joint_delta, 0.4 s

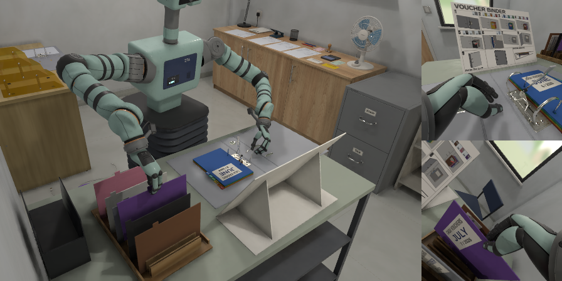R joints 107 94 -112 84 112 -46 29, 566 -504 1011, 0 0 -100, 99 -11 0, 0, tips 13 33 104, 18 43 105, 3 43 105. L joints 39 51 -48 107 64 -36 70, 490 79 836, -11 -70 -71, -99 16 0, 13, tips 13 -26 105, 18 -52 105, 4 -53 105. Torso joints 229. Base. Camera 1146 -902 1601, -58 62 -53, 72 70 3

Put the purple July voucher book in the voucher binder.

R621506520449589319509500t502516494i499491496m501493497 L500500500499500500500501t500500500i500500500m500500500
